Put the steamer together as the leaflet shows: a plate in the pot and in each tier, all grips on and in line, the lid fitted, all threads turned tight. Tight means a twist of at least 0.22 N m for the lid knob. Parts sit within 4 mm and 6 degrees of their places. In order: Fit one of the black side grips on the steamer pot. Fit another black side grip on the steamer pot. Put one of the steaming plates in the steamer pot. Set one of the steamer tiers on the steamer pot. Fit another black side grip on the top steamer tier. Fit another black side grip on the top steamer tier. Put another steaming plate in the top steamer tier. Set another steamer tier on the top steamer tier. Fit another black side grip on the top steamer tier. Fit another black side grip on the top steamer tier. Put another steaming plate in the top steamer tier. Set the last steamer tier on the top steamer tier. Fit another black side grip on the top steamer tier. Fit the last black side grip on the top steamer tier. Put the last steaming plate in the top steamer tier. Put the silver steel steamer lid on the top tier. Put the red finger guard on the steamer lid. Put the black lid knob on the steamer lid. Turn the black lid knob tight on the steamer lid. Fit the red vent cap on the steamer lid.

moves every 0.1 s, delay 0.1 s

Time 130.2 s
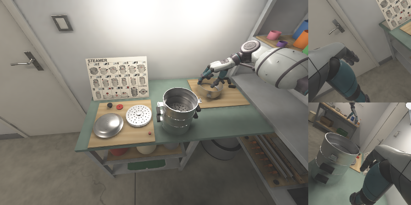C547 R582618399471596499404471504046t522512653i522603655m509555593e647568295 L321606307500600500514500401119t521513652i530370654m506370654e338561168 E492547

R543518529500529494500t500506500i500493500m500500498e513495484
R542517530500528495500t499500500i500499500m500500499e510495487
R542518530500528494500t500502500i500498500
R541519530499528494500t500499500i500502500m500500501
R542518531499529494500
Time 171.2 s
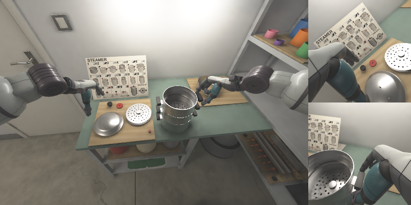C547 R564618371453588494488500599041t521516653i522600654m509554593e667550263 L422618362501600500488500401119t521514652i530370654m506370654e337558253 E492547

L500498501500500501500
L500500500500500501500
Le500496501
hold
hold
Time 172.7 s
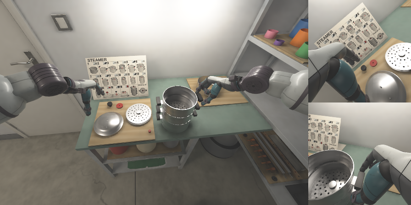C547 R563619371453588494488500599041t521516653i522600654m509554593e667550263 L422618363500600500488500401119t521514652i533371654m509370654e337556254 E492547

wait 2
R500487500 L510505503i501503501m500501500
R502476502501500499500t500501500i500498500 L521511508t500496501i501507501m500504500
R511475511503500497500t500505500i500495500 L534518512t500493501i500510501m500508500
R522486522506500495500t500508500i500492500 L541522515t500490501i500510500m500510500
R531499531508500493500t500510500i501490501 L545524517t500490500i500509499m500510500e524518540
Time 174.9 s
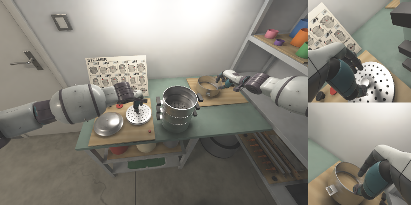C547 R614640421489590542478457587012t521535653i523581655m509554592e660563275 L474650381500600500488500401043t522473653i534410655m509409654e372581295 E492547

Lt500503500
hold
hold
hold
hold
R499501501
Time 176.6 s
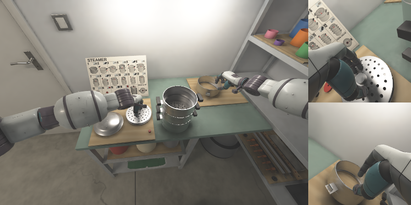C547 R614640422489590543478456587012t521535653i523581655m509554592e660564275 L473660381500600500487500401048t521476653i534408654m509408654e373585293 E492547

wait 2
L500502499m501499500
L500501499t500498500i500501500m501501500
Lt500495500i500504500m500504500
hold
Lt500496500i500504500m500504500
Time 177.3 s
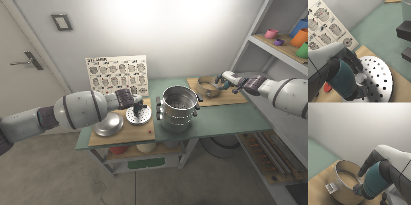C547 R614640422489590542478456587012t521535653i523581655m509554592e660564275 L473659381500600500487500401042t521473653i534411654m509411654e373585293 E492547

Lt500496500i500504500m500504500
Li500504500m500504500
Lt500496500i500504500m500504500
Lt500496500i500504500m500504500
Lt500496500i500504500m500504500
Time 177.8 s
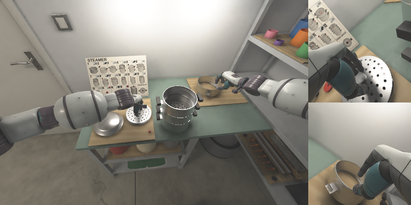C547 R614640422489590542478456587012t521535653i523581655m509554592e660564275 L473659381500600500487500401032t521469653i534416654m509417654e373585293 E492547

Lt500496500i500504500m500504500
Lt500495500i500504500m500504500
L500501500t500495500i500499500m500505500
Lt500499500i500501500m500501500
Lt500492498i499505499m500503499
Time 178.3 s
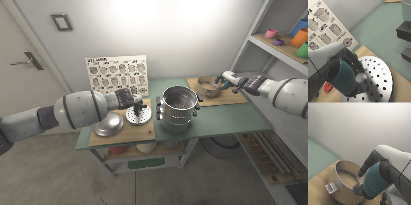C547 R614640422489590542478456587012t521535653i523581655m509554592e660564275 L473659381500600500487500401025t522466654i534419655m509421655e373585293 E492547

Lt501483495i499509498m499507497
Lt502476492i499512496m499511495
Lt502478493
Lt502478493i498512497m500511496
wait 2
Rt500499500i500503500m500500501
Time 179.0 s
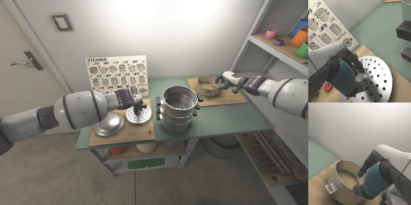C547 R614640422489590542478456587012t521535653i523581655m509554593e660564275 L473659381500600500488500401021t522463653i534420655m509423654e373585293 E492547

Rt500489502i500515503m499499512
Rt500472502i501527503m498516540
Rt500464500i505535500m497550556
Rt500465497i510531496m500571544
Ri508520496m502557519
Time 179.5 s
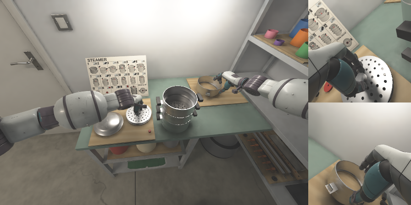C547 R614640422489590542478456587104t521493654i530623656m507613655e660564275 L473659381500600500488500401021t522463653i534420655m509423654e373585293 E492547

Rt500488497i505509497m503526501
Rm502510499
Ri501503499
hold
hold
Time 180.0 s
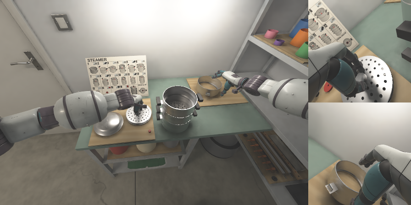C547 R614640422489590542478456587119t521486652i533627654m509630655e660564275 L473659381500600500488500401021t522463653i534420655m509423654e373585293 E492547

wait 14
Li498513496
hold
hold
Rt500507502i500499500m500499500 L500486500
Rt500510502i500495501m500496500 L500471500
Rt500512501i500493500m500492500 L500452501e494476506
Rt500512500i501494499m500490500 L500444500e493471507
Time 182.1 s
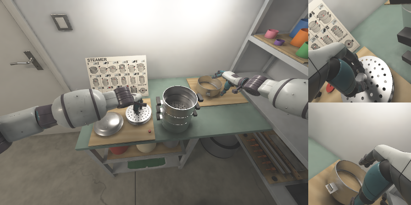C547 R614640422489590542478456587107t521496654i533621656m509626654e660564275 L473650380500600500488500401021t522463653i535421655m509423654e371581294 E492547

Rt500510500i501495498m500489500 L500438501e494469507
Rt500510500i500494499m500490500 L500440500e496471507
Rt500510500i500492500m500490500 L502440500e498471508
Rt500511500i500491500m500489500 L507441499e502472511
Rt500511500i500490500m500489500 L518445498e510475516
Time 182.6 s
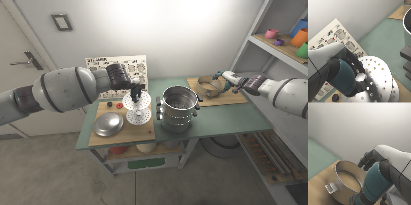C547 R614640422489590542478456587079t521511653i534610655m509610654e660564275 L473622380500600500488500401021t522463653i535421655m509423654e369566297 E492547

Rt500509500i500490500m500489500 L531452495e519479522
Rt500508500i500489500m500489500 L544466492e529486527
Rt500508500i500489500m500489500 L552478490e537492530
Rt500508500i500489500m500489500 L557488489e542496531
Rt500509500i500489500m500490500 L558492489500500501500e545498530
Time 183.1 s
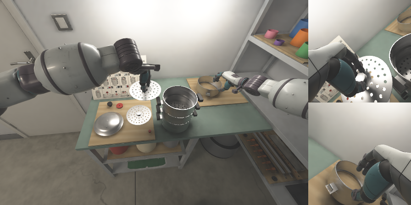C547 R614640422489590542478456587047t521525653i534593655m509592655e660564275 L493604377500600500488500401021t522463653i535421655m509423654e383560310 E492547

Rt500509500i500493500m500495500 L558494489e547499528
Rt500503500i500495500m500495500 L558494488e549498525
Ri500499500m500499500 L558497488e549499522
Rt500505499i500496499m500496499 L555499489e548501519
Rt500501500i500498500m500498500 L542506492e538504514
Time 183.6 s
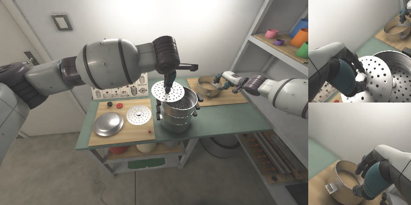C547 R614640422489590542478456587031t521532653i534584655m509584655e660564275 L522602371500600500488500401021t522463653i535421655m509423654e408560323 E492547

Rt500504499i500498499m500498499 L528511494e524506508
Rt501511497i499495499m500495498 L512508497
Rt500499500i500500501m500500501 L503502499
Ri500501501m500501501
hold
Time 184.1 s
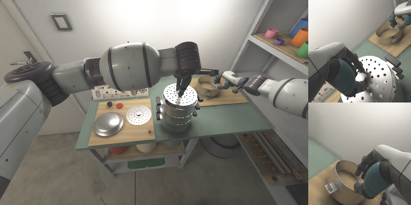C547 R614640422489590542478456587021t522539652i533580655m509580654e660564275 L533604369499600500488500401021t522463653i535421655m509423654e415561325 E492547

Rt500498501
hold
L501502500
L501508500
L501512500499500500500
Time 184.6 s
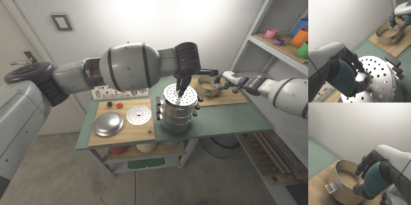C547 R614640422489590542478456587026t521535653i533581655m509581654e660564275 L533605369500600500488500401021t522463653i535421655m509423654e415562325 E492547

L501511500
L501508500
L500508500
L500506500
hold
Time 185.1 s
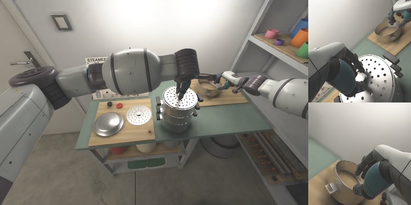C547 R614640422489590542478456587026t521535653i533581655m509581654e660564275 L533611369500600499488499401021t522463653i535421655m509423654e416565324 E492547

hold
hold
L500508500
L499518500e499508498
L499525500e498511497
L500523500e499511497
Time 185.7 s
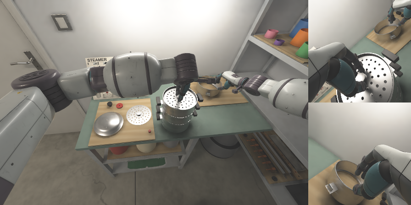C547 R614640422489590542478456587026t521535653i533581655m509581654e660564275 L533617369499600499488499401021t522463653i535421655m509423654e415568323 E492547

L500520499e500511497
L500516499e500509497
L500510500t503478494i497514496e499506498
L500508500e500504499
Le500503499
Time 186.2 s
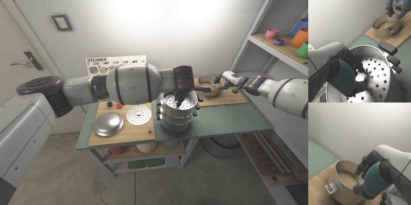C547 R614640422489590542478456587026t521535653i533581655m509581654e660564275 L533625369500600499488499401021t522464653i534421655m509423654e415572322 E492547

L500502500
hold
hold
L500500500
Lt502483495i498510497m500507497
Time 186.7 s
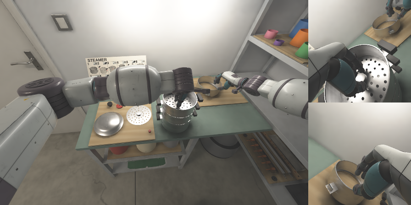C547 R614640422489590542478456587026t521535653i533581655m509581654e660564275 L533625369500600500488500401021t522464653i534421655m509423654e415572322 E492547

Lt501494499i499503499m500502499
Lt500501500i500499500m500499500
hold
L500500500t500501500i500499500m500499500
hold
Lt500503500i500497500m500497500
Lt500506500i500493500m500492500
Lt500508500i499490500m500489500
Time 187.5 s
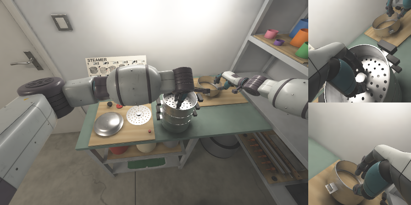C547 R614640422489590542478456587026t521535653i533581655m509581654e660564275 L533625369500600499488499401029t521468654i534418655m509419654e415572322 E492547

Lt500505500i499491500m500493500
Lt500502500i499493500
Li500496499
Li500499499
Li500502500
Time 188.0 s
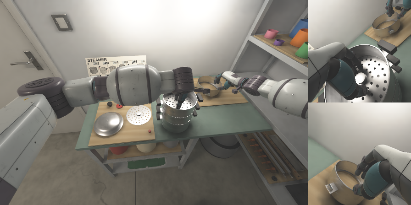C547 R614640422489590542478456587026t521535653i533581655m509581654e660564275 L533625369500600499488499401045t521474654i533406654m509411654e415572322 E492547

Lt500499500i500504501
hold
hold
Li501502500
hold
Re500509496
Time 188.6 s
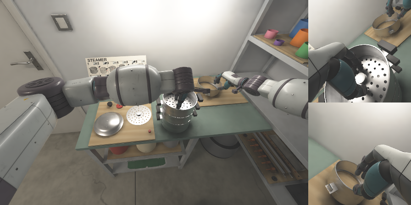C547 R614640422489590542478456587026t521535653i533581655m509581654e660564275 L533625369500600499488499401042t521473654i534411655m509411654e415572322 E492547

hold
Re499515495
hold
Re499515494
Re498516494
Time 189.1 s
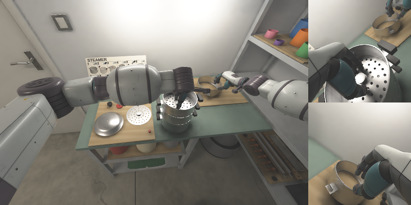C547 R614640422489590542478456587026t521535653i533581655m509581654e660570273 L533625369500600499488499401042t521473654i534411655m509411654e415572322 E492547

Re498517493
Re498515494 Li499500500
Re497517494
Re496518494
R501500500e495519494 Li500499500
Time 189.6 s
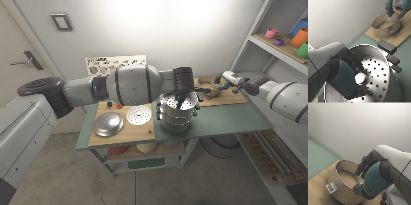C547 R614639422489590542478456587026t521535653i533581655m509581654e658578270 L533625369500600499488499401042t521473654i533411655m509411654e415572322 E492547

Re495521494
Re494521494
hold
hold
hold
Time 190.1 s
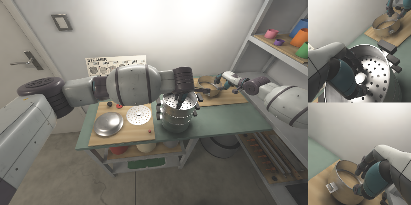C547 R614640422489590542478456587026t521535653i533581655m509581654e656586268 L533625369500600499488499401042t521473654i533410655m509411654e415572322 E492547

hold
R500500500
R500500500500501500500 L500499500i500501500
R497499499500504500500 L500490500
R494497498500507500500 L500477500e499487504
R494498498500508500500 L500464500e500479505
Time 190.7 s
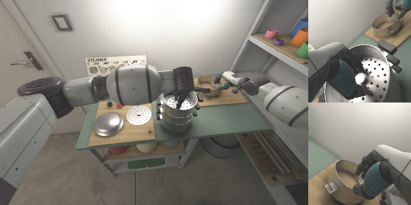C547 R613640421491590543481456588026t521535653i533581655m509581654e655589267 L533623369500600499488499401042t521473654i533411655m509411654e415570323 E492547

R496501499500506500500 L499457500i500499500e499476505
R498502500501504500500 L490459501t500503500i500497500m500497500e491477502
L477467503e479482497
L461481506i500498500e465490490
R499498501500500499500 L450494507e456496483
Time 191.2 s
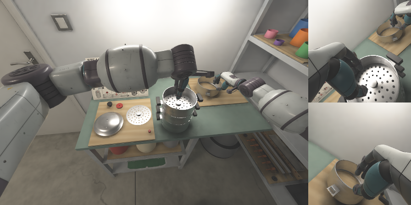C547 R612640421494590544488456589026t521535653i533581655m509581654e652595265 L527604370500600500488500401047t521476654i533409655m509408654e407560322 E492547

R499500499 L445508506e453503479
L445511506e452505476
L446512507e454505474
L447512507e456503472
L446512507500500500500e458503471
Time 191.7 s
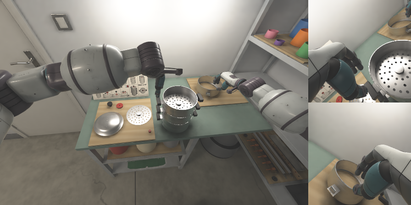C547 R612640421494590544488456589026t521535653i533581655m509581654e653595265 L499607373500600500488499401047t521476654i533408655m509408654e384562310 E492547

L446513506e459503469
L445513507e461502468
L446512507e464500468
R500501500 L448517506500499500500e467503468
L451523506e471506469
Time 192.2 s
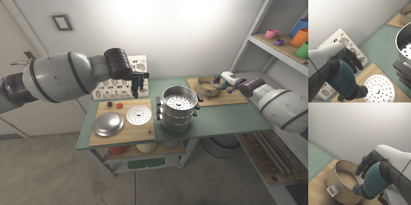C547 R612640421494590544488456589026t521535653i533581655m509581654e653595265 L469615377500600500488500401047t521476654i533408655m509408654e365563294 E492547

L457531506e477509472
L466541505e484514477
L479549502e492519484
L489551501e498522490
L496545500e501520494
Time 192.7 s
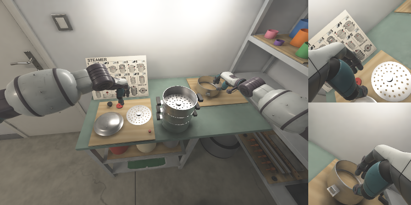C547 R612640421494590544488456589026t521535653i533581655m509581654e653595265 L454636379500600499488499401047t521476654i533408655m509408654e358571284 E492547

L499534500501500500500e502515497
L501518500
hold
L500500500
hold
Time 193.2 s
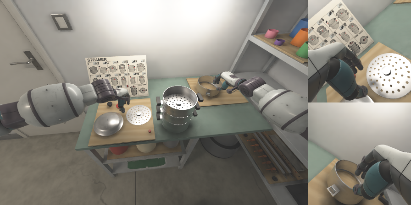C547 R612639421494590544488456589026t521535653i533581655m509581654e653595265 L453645379500600500488500401047t521476654i533408655m509408654e359575283 E492547

R500501500
R500507500
R500515501
R500521501
R500523500
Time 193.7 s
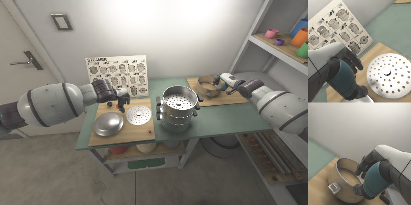C547 R612644421494590544488456589026t521535653i533581655m509581654e652597266 L453645379500600500488500401047t521476654i533408655m509408654e358575283 E492547

R499523500
R500523500
R500520500
R500518499
R500512500
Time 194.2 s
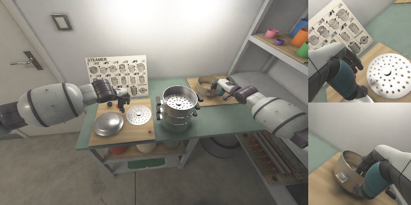C547 R612655421494590544488456589026t521535653i533581655m509581654e649602265 L453645379500600500488500401047t521476654i533408655m509408654e358575283 E492547

hold
hold
Rt500502500i500499500m500499500
Rt500506500i500495500m500496500
Ri500495500m500495500
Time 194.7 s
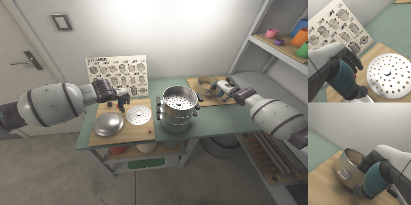C547 R612656421494590544488456589022t521537654i533579655m509580654e648603265 L453645379500600500488500401047t521476654i533408655m509408654e359575283 E492547

Rt500505500i500494500m500495500
Rt500505500i500494500m500495500
Rt500505500i500494500m500495500
Rt500505500i500494500m500495500
Rt500505500i500494500m500495500
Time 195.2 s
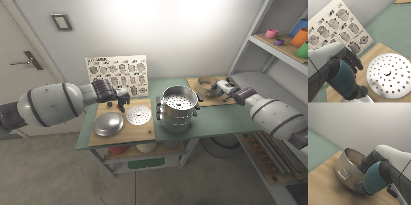C547 R612656421494590544488456589005t522545654i533570655m509571654e648603265 L453645379500600500488500401047t521476654i533408655m509408654e358575283 E492547

Rt500505500i500499500m500495500
Rt500501499i500499499m500495500
Rt501510496i499492497m500497498
Rt502521492i498487496m499492495
Rt503531487i496483494m498487492
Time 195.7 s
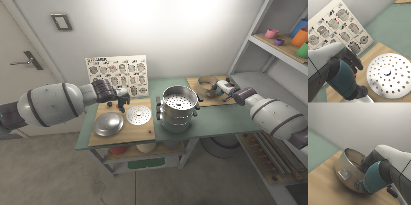C547 R612657421494590543488456589000t522547653i534568655m509568654e648603265 L453645379500600500488500401047t521476654i533408655m509408654e358575283 E492547

hold
hold
Rm499486492
Ri498486494
hold
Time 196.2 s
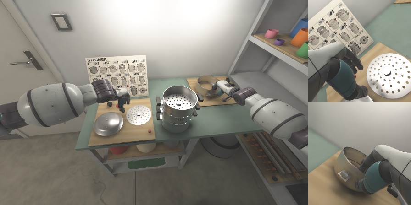C547 R612657421494590543488457589000t520548653i533566655m508568654e648603266 L453645379500600500488500401047t521476654i533408655m509408654e358575283 E492547

hold
R500499500
R500498499
hold
hold
hold
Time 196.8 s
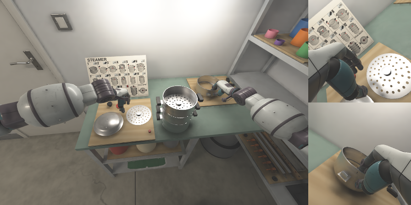C547 R612656421494590543488457589000t521548653i534566654m508568654e648603265 L453645379500600500488500401047t521476654i533408655m509408654e358575283 E492547

R500484500
R500468500
R500451501
R500444499501499500500
R500440499501493500500
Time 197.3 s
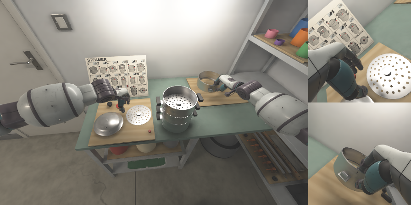C547 R612640421494590543488457589000t520548653i534565654m508569654e653595266 L453645379500600500488500401047t521476654i533408655m509408654e358575283 E492547

R501442500501487501500t506530488
R501454499500484501500e517453506
R500465498500484501500e508473504
R498472498501483501500e501492504
R498472499501483501500e496505505
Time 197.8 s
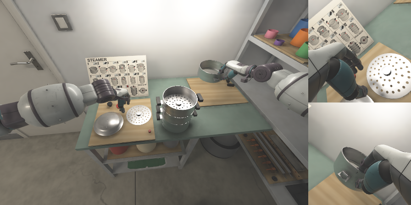C547 R611619420484590540465457584000t521548653i534566654m508569654e659578269 L453645379500600500488500401047t521476654i533408655m509408654e359575283 E492547

R492470494501479501500e492513509
R481464487501471501500e488514515
R470463480501465501500e485512521
R461469474501463502500e482512526
R456480471500462502500e479513530
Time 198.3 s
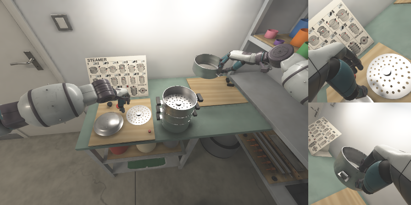C547 R599603412467590528429457556000t521549653i534566655m508569654e654583276 L453645379500600500488500401047t521476654i533408655m509408654e359575283 E492547

R454485471500462501500e476511534
R453487471499462501500e473509537
R453487471499463501500e471506539
R452488470499462501500e469503540
R451487470499462501500e468498540
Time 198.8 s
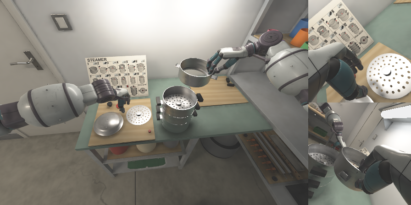C547 R573595394458591500410458496000t521549653i534566655m508569654e641586293 L453645379500600500488500401047t521476654i533408655m509408654e358575283 E492547

R450490470499462501500e465499540
R451496470498463501500e461503538
R458505475498468501500m499484491e463507531
R472513484499478501500e475504520
R486516492499488500500e488501510
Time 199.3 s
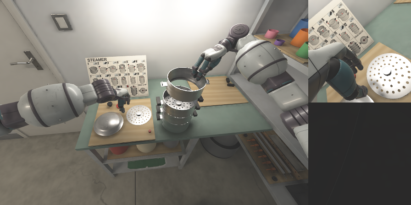C547 R555596382463591479422458454000t521549653i534566655m508569654e626587309 L453645379500600500488500401047t521476654i533408655m509408654e359575283 E492547

R495509496e495500504
Re498500502
hold
R500500500499500502500
hold
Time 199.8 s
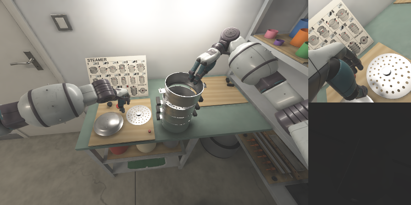C547 R554599381464590477424457451000t521549653i534566655m508569654e625587310 L453645379500600500488500401047t521476654i533408655m509408654e359575283 E492547

hold
R500498499498503500500
R500497499497506499500
R500498499498507499500
R500500499499505500500
